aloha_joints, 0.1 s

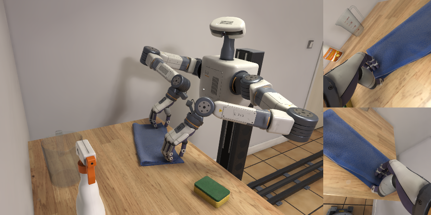R joints 104 4 -102 106 -110 89 -66, 465 78 21, -7 2 -100, 98 -20 -7, 32, tips 15 23 124, 21 70 126, 4 70 125, -13 71 121, -28 73 109. L joints 72 74 -69 114 72 -67 30, 524 328 21, -7 1 -100, -98 20 7, 32, tips 15 -23 124, 21 -70 126, 4 -71 125, -13 -71 122, -28 -73 109. Torso joints 627. Camera 915 981 521, -41 -83 -38, -90 43 4
[1.264, 1.292, -1.201, 1.991, 1.249, -1.162, 0.527, 0.34, 0.015, -0.023, 0.124, 0.021, -0.070, 0.126, 0.004, -0.071, 0.125, -0.013, -0.071, 0.122, -0.028, -0.073, 0.109, 1.814, 0.072, -1.777, 1.842, -1.916, 1.548, -1.150, 0.33, 0.015, 0.023, 0.124, 0.021, 0.070, 0.126, 0.004, 0.070, 0.125, -0.013, 0.071, 0.121, -0.028, 0.073, 0.109, 0.627]

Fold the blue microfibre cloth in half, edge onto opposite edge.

[1.258, 1.296, -1.203, 1.993, 1.245, -1.151, 0.529, 0.34, 0.015, -0.023, 0.124, 0.021, -0.070, 0.125, 0.004, -0.070, 0.126, -0.013, -0.070, 0.122, -0.027, -0.073, 0.109, 1.814, 0.068, -1.781, 1.842, -1.920, 1.550, -1.146, 0.34, 0.015, 0.023, 0.124, 0.021, 0.070, 0.126, 0.004, 0.070, 0.126, -0.012, 0.070, 0.121, -0.028, 0.073, 0.109, 0.627]
